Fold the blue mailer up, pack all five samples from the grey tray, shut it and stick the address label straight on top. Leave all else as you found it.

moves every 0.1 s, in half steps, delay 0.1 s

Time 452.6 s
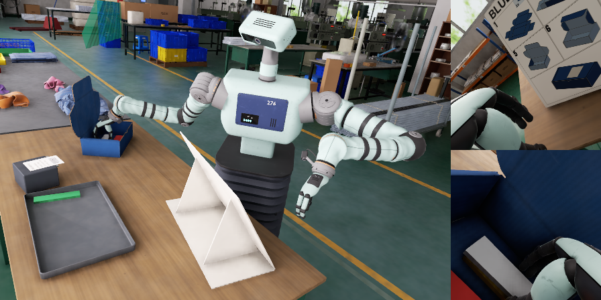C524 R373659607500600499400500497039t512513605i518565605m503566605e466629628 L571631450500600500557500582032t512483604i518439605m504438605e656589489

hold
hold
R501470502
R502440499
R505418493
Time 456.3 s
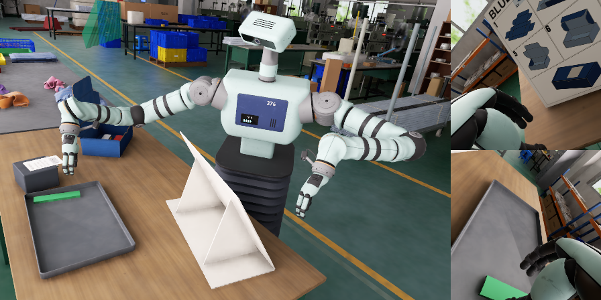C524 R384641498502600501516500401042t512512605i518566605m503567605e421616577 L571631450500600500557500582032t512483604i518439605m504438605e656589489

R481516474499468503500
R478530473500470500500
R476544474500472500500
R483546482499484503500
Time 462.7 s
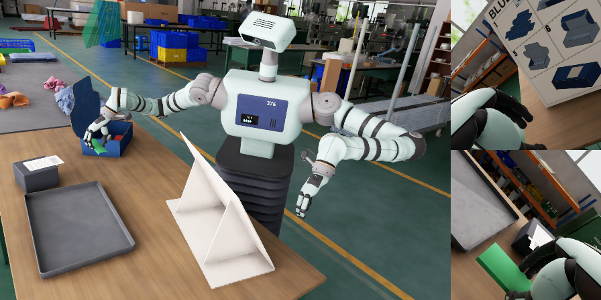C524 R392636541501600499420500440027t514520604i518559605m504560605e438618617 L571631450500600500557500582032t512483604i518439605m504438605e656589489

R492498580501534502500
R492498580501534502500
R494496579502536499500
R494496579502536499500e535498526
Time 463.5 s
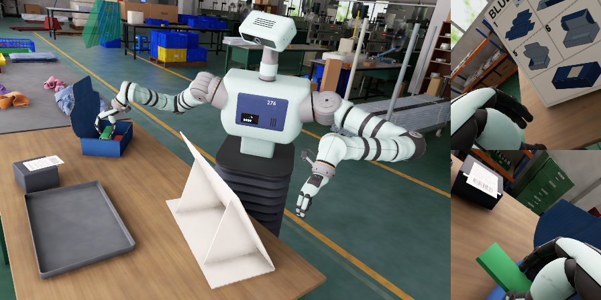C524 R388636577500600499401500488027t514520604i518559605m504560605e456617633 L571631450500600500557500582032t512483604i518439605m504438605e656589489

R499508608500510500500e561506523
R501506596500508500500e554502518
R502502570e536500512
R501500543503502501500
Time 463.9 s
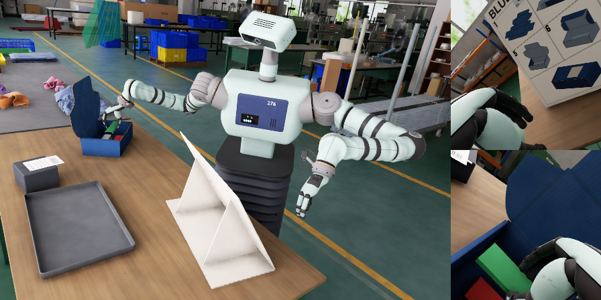C524 R388637598500600499400500496027t513520604i518559605m504560605e469617638 L571631450500600500557500582032t512483604i518439605m504438605e656589489

R501500518
R499498503500502500500
R500498500
hold
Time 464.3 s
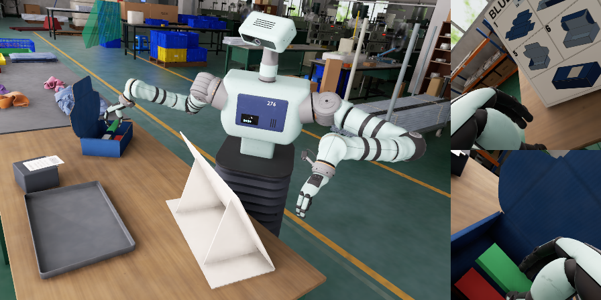C524 R388638602500600499400500497027t513520604i518559605m504560605e472617639 L571631450500600500557500582032t512483604i518439605m504438605e656589489

R501510506
R501536518
R501556518
R500562509
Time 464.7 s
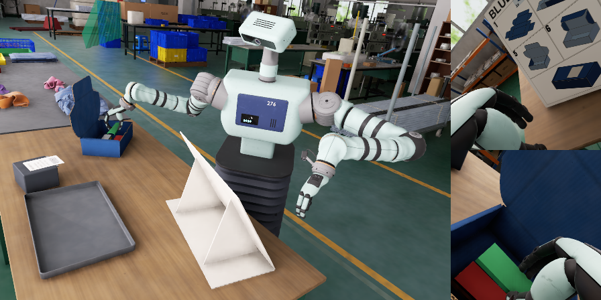C524 R388644604500600499400500497027t513520604i518559605m504560605e474619638 L571631450500600500557500582032t512483604i518439605m504438605e656589489

R502552503
R503536501
R502520499
R501510502
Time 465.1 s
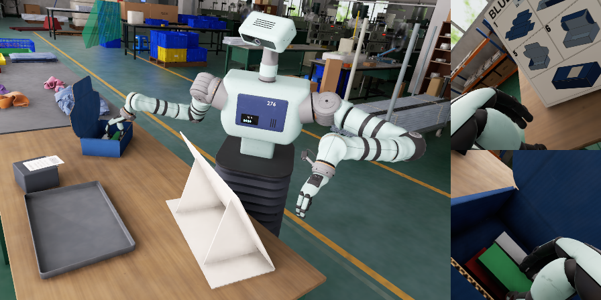C524 R388655605500600499400500497027t513520604i518559605m504560605e477626634 L571631450500600500557500582032t512483604i518439605m504438605e656589489

R499504503e502508492
hold
R501498502
hold
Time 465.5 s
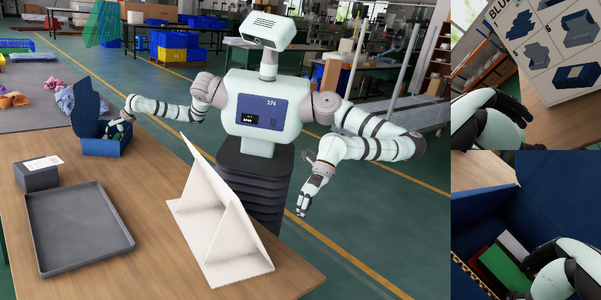C524 R388656605500600499400500497027t513520604i518559605m504560605e478627633 L571631450500600500557500582032t512483604i518439605m504438605e656589489

hold
Rt501508498i499495499m500497499
Rt499500500i500499500m500499500
Rt500499500i500501500m500501500
Rt500499500i500502500m500502500
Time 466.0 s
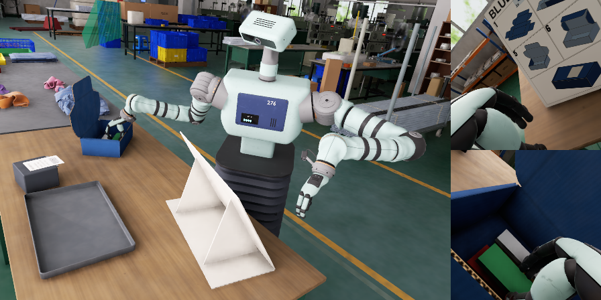C524 R388656605500600499400500497029t513518604i518560605m504560605e478627633 L571631450500600500557500582032t512483604i518439605m504438605e656589489

Rt500499500i500503500m500503500
Rt500498500i500503500m500503500
Rt500493500i500506500m500506500
Rt500494500
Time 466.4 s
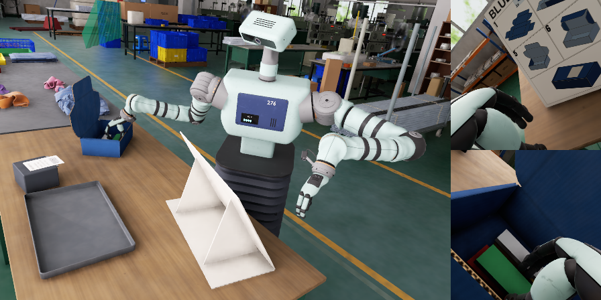C524 R388656605500600499400500497034t513517604i518563605m504563605e478627633 L571631450500600500557500582032t512483604i518439605m504438605e656589489

hold
hold
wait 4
R501478502
R500456500
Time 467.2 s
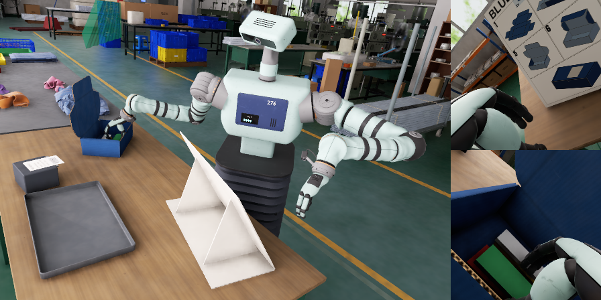C524 R388656605500600499400500497043t513512604i518567605m504568605e478627633 L571631450500600500557500582032t512483604i518439605m504438605e656589489

R504438500
R512430498501500497500
R532440491501498490500
R549458489499496482500
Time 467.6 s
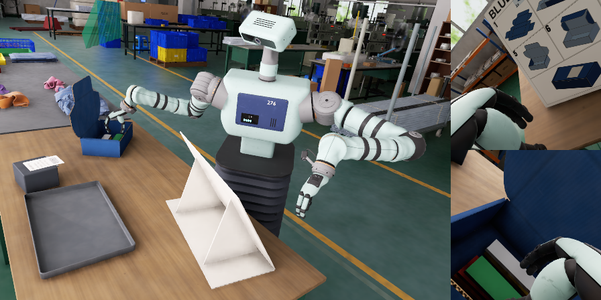C524 R389644604501600500400501497043t513512604i518568605m504568605e475620638 L571631450500600500557500582032t512483604i518439605m504438605e656589489

R544476489499496482500e500464521
R532488491500496484500e497488506
R518494495
hold
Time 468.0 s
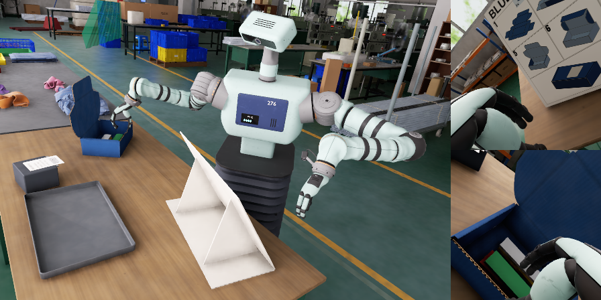C524 R398638602513599500401513494043t513511604i518568605m504568605e475613642 L571631450500600500557500582032t512483604i518439605m504438605e656589489

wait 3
R501498502
hold
R501500502
hold
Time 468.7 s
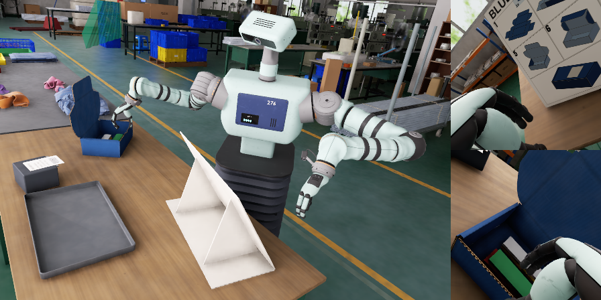C524 R399638602514599500401514494043t513511604i518568605m504568605e475613642 L571631450500600500557500582032t512483604i518439605m504438605e656589489

hold
hold
L501496502
L501490502
Re501502497 L501484502e499488503
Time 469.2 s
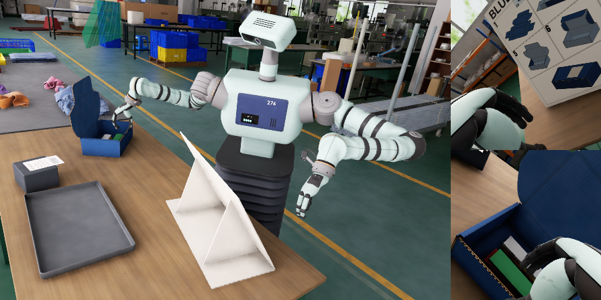C524 R399638602514599500401514494043t513511604i518568605m504568605e475613642 L571631450500600500557500582032t512483604i518439605m504438605e656589489

Re502500495 L501480502e500482504
R499500503e503498496 L501476502e498476505
Re503498494 L501474502e498474505
Re505496493 L501468502e498470505
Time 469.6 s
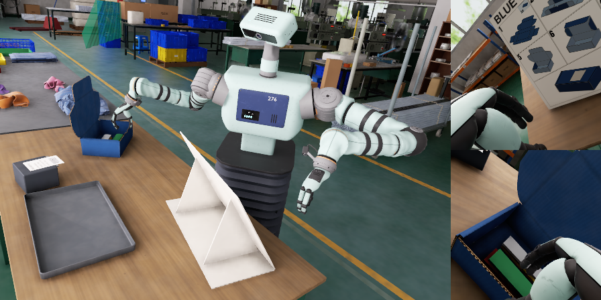C524 R399638602514599500401514494043t513511604i518568605m504568605e476613641 L571627450500600500557500582032t512483604i518439605m504438605e656585490

Re507496492 L501464502e499466507
Re508494489 L501462502e498464508
Re509492488 L501460502e498460508
Re509490488 L501458502e497458506
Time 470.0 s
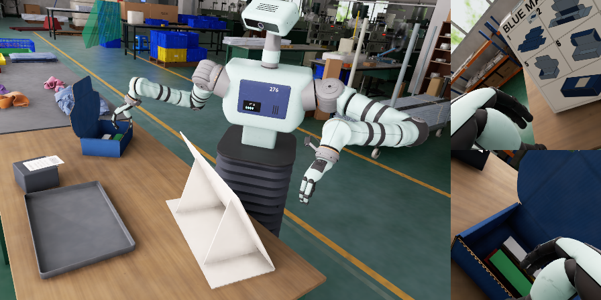C524 R399638602514599500401514494043t513511604i518568605m504568605e477611640 L571619450500600500557500582032t512483604i518439605m504438605e656577491

Re509488488 L500456500e498460505
Re511486487 L500456500e498458505
Re511484487 L500458500e498458505
Re511484487 L500458500e498458505
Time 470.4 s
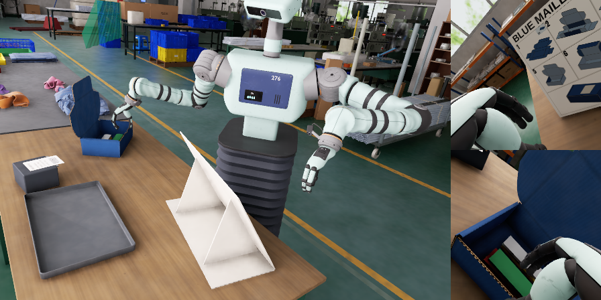C524 R399638602514599500401514494043t513511604i518568605m504568605e479609637 L571609450500600500557500582032t512483604i518439605m504438605e655568493

Re511482487 L501458502e498460505
Re511480487 L500460500e498462505
Re509478488 L500464500e498464505
R502496499e508480489 L500468500e498466505
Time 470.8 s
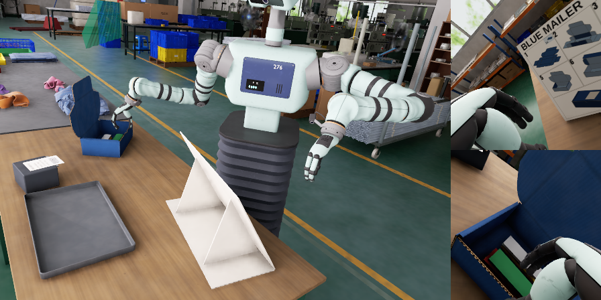C524 R399639602514599500401514494043t513511604i518568605m504568605e481605634 L571601450500600500557500582032t512483604i518439605m504438605e655559494

Re507484492 L502472499e499472503
Re505486493 L502476499e499478503
Re503488494 L500480500e499482503
L500484500e501484502
